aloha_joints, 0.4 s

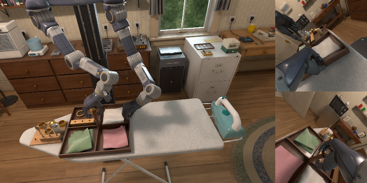R joints -45 55 2 33 -33 -107 118, 501 53 1000, -1 0 -100, 19 -98 0, 38, tips 15 20 124, 24 73 125, 6 73 125, -10 40 65, -22 40 58. L joints 41 28 -32 57 57 -95 -107, 446 233 906, 0 -14 -99, 1 99 -14, 1, tips 15 -39 124, 22 -54 126, 4 -56 126, -14 -56 122, -27 -50 109. Torso joints 772. Base. Camera 1123 263 1649, -77 3 -64, 8 100 -5
[0.719, 0.490, -0.553, 1.000, 1.004, -1.653, -1.863, 0.01, 0.015, -0.039, 0.124, 0.022, -0.054, 0.126, 0.004, -0.056, 0.126, -0.014, -0.056, 0.122, -0.027, -0.050, 0.109, -0.777, 0.951, 0.028, 0.573, -0.579, -1.867, 2.067, 0.40, 0.015, 0.020, 0.124, 0.024, 0.073, 0.125, 0.006, 0.073, 0.125, -0.010, 0.040, 0.065, -0.022, 0.040, 0.058, 0.772, 0.000, 0.000, 0.000]

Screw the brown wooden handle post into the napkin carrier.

[0.719, 0.489, -0.552, 1.001, 1.004, -1.651, -1.862, 0.00, 0.016, -0.058, 0.117, 0.020, -0.042, 0.122, 0.004, -0.051, 0.124, -0.013, -0.050, 0.119, -0.027, -0.050, 0.109, -0.745, 0.736, -0.093, 0.946, -0.583, -1.760, 1.633, 0.40, 0.015, 0.020, 0.124, 0.024, 0.073, 0.125, 0.006, 0.073, 0.125, -0.010, 0.041, 0.066, -0.021, 0.039, 0.060, 0.772, 0.000, 0.000, 0.000]
